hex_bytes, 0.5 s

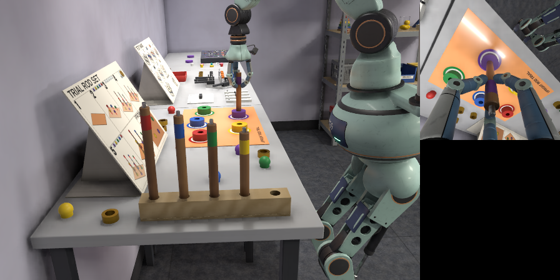R 97 303 1392, -1 100 -1, 18 -1 -98, 13, tips 0 -13 145, 13 8 146, -13 7 146. Base. Camera 433, -1 35 94, 100 4 0

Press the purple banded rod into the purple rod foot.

8048008D7800800800DE3800800800800800800800800800800800800
